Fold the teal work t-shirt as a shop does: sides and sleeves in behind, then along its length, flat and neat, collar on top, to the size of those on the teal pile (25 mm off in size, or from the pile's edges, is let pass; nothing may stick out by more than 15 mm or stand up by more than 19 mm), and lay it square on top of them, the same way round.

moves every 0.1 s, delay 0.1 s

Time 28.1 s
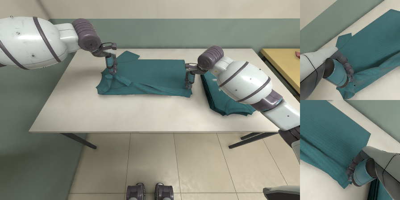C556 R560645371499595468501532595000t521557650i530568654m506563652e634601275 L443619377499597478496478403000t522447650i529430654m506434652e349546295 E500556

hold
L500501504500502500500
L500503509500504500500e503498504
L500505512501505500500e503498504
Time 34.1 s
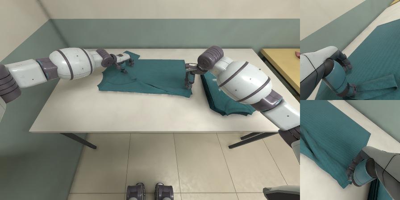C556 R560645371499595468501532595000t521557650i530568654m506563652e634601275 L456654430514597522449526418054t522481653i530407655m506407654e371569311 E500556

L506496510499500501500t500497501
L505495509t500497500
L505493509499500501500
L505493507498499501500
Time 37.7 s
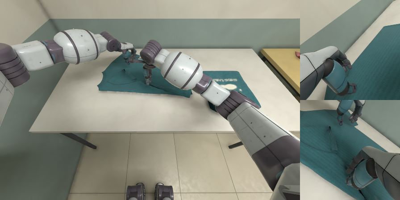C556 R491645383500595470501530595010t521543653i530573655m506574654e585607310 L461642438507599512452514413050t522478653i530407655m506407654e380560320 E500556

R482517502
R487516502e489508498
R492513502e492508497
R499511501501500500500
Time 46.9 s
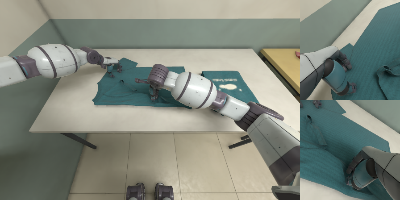C556 R502655356494596472517529594010t521543653i530573654m506573654e605610297 L431657417501600502443502418049t521477653i530407655m506407654e360562305 E500556

Ri500501501
hold
hold
Lt500502501
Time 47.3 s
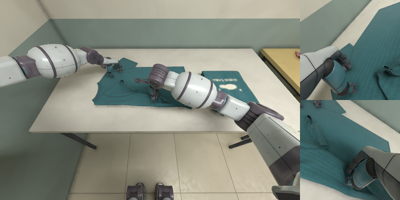C556 R502655356494596472517529594010t521543653i530573655m506573654e605610297 L431657417501600502443502418050t521477653i530407655m506407654e360562305 E500556

R500502500
R500501500
R499499500
R499496500
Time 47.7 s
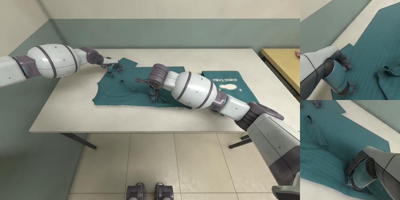C556 R502655356494596472517529594010t521543653i530573655m506573654e605610297 L431657417501600502443502418050t521477653i530407655m506407654e360562305 E500556

R499492500i501501500
R499489500t500499500m500501500 Lt500502500
R499488501501500499500e500492506
R499487501t500499500e502488508
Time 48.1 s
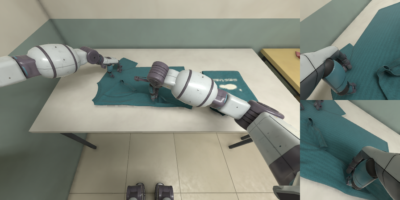C556 R502651356495596472517528594012t521542653i530574655m506574654e605608299 L431657417501600502443502418050t521477653i530407655m506407654e360562305 E500556

R499487500501499500500t500499500i499501500m500501500 Lt501502500
R499487500501499500500t500499500
R500487500502499500500t500498500i500502500m500502500e503491505
R501487499502499500500t500499500i500501500m500501500e505487506
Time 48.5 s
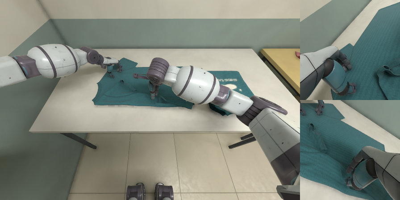C556 R501645356495597474516526595014t521541653i530575655m506575654e606604301 L431658417501600502443502418050t521478653i530407655m506407654e360562305 E500556

R505488498502499500500t500497500i500502500m500503500e508488503
R509488498502498500500t500499500i500501500m500501500
R515489497502498499500t501496500i500504500m500504500
R520489496503498500500t501499500i500501500m500501500 Lt500501500
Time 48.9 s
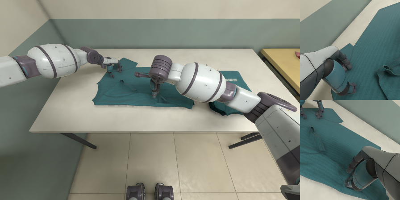C556 R505639355497597478514522596019t521539653i530578655m506578654e611599301 L431658417501600502443502418050t522478653i530407655m506407654e360562304 E500556

R525490495503497500500t500496500i500503500m500504500
R528490494503496500500t500499500i500501500m500501500
R531490494503496500500t500496500i500504500m500504500
R533492493503497500500t500499500i500501500m500501500
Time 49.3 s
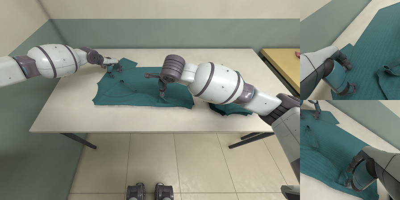C556 R517635353498599483509517598025t521536653i530580655m506581654e624594294 L431658417501600502443502418050t521478653i530407655m506407654e360562304 E500556

R533494493503497499500t500496500i500504500m500503500
R532495493503496499500t500499500i500501500m501500500
R530495494503497500500t500496500i500504500m500504500
R528496494503497500500t500499500i500501500m500501500 Lt500501501
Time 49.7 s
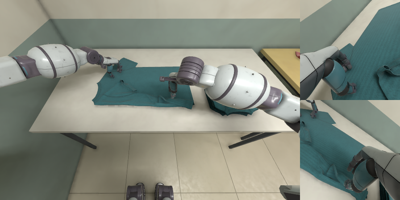C556 R532632350499599488504512599030t521533653i530584655m506583654e637588283 L431658417501600502443502418050t521478653i530407655m506407654e360562304 E500556

R524498495502497500500t500496500i500503500m500504500
R519498496502498500500t500494500i500506500m500506500
R510499498t500491500i500508500m500508500
Rm500506500 Lt500501500
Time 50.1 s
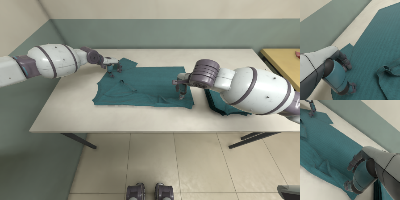C556 R540631348500600492501508600043t521526653i530590655m506590655e644583275 L431657417501600502443502418050t521478654i530407655m506407654e360562305 E500556

hold
hold
R496502502500504500500t501500500
R491503504501507500500t501502500i500499500m500499500
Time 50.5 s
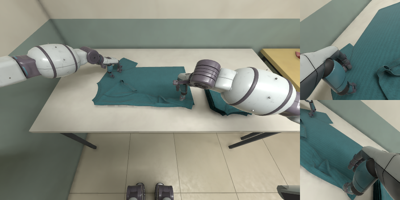C556 R539632348500600492504508600050t521523653i530593655m506593655e643584276 L431657417501600502443502418050t521477654i530407655m506407654e360562305 E500556

R486505505501510499500
R484506506502512499500t500503500i500498500m500498500
R481507506502513499500t500503500i500497500m500499500 Lt501500499
R481508506502514499500t500507499i500495499m500498499
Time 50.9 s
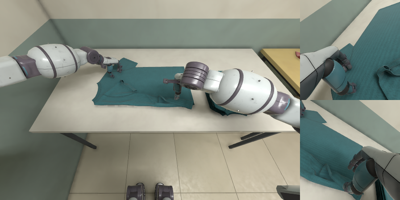C556 R533634351499600494521506598045t522526653i530591655m506591654e635591283 L431658417501600502443502418050t521477653i530407655m506407654e360562305 E500556

R480510506502515499500t500501500i500498500m500498500e471516522
R480511506502515499500t500503500i500497500m500498500e472507525
R481511506502514499500t500499500i500500501m500500501e475500526
R484512506502513499500i500499500e477498524 Lt500500501
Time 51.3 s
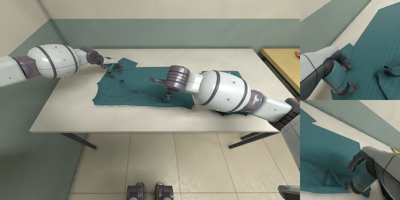C556 R524639353498600497542503591039t522529653i530587655m506590654e623595293 L431658417501600502443502418050t522477653i530407655m506407654e361562305 E500556

R486513505502511499500m500498500e480496521
R488513505502509499500e483494518
R492512504501506499500e487495513
R495513502501504499500e491498509
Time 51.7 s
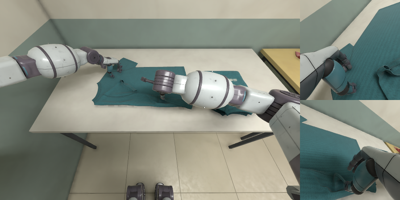C556 R519644356499600500554501584039t522528653i530587655m506588655e616593301 L431658417501600502443502418050t521477653i530407655m506407654e361562305 E500556

R497513502501503499500e494498506
R498514502e496497505
R498513501500502500500e497496504
R499513500e497497504
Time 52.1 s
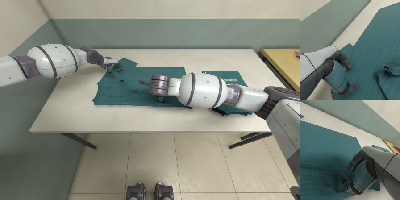C556 R518650356500600500557499582039t522528653i530587655m506588655e614592303 L431658417501600502443502418050t521477653i530407655m506407654e360562305 E500556

R500511502501501500500e498495504
R500511501e499495504
R500509501e499494504
R500507500e499494504
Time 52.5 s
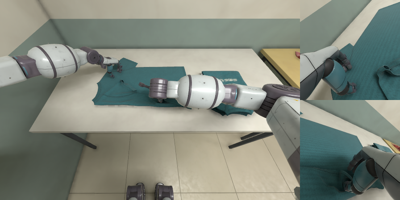C556 R518655356500600501558499581039t522528653i530587655m506588655e613590305 L431658417501600502443502418050t521477653i530407655m506407654e360562305 E500556

R500504500e499496503
hold
hold
hold
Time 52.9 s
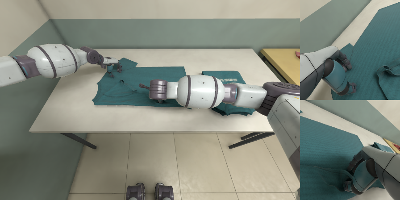C556 R518655356500600501558499581039t522528653i530587655m506588655e613589306 L431657417501600502443502418050t521477653i530407655m506407654e360562305 E500556

R500500501500500499500
Rt500503500i500497500m500496500
Ri500497499m500498499e500494503
R501501501t501514498i500490498m500496499e500489505
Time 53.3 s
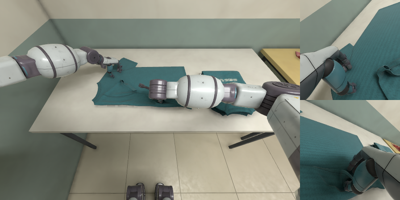C556 R518656356501600501558498581035t522530653i530585654m506585654e613588307 L431657417501600502443502418050t521477653i530407655m506407654e360562305 E500556

R501500502t502523494i500485496m500493498e501489505
Rt502523493i500485496m500492498e500490505 Lt501501499
R500500502t501516495i500489497m500492498e500490505
R500500502t500508498i500494499m500494499e500489505
